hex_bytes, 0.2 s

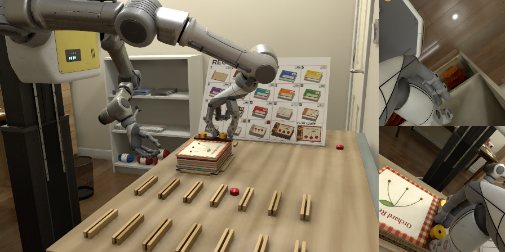R 89 274 972, 0 100 0, -90 0 45, 28, tips 15 28 134, 25 73 135, 7 73 135, -11 44 71. L -150 446 1364, 87 34 -34, 32 -94 -12, 14, tips 16 -36 134, 25 -66 136, 6 -66 135, -11 -67 131. Base. Camera 1198, -1 25 97, 100 4 0

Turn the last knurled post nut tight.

7FC800800800800800CAF8098408007FD7D27F78037D77F9800800800800800800800800800DD2800800800800800800800800800800800800800800800
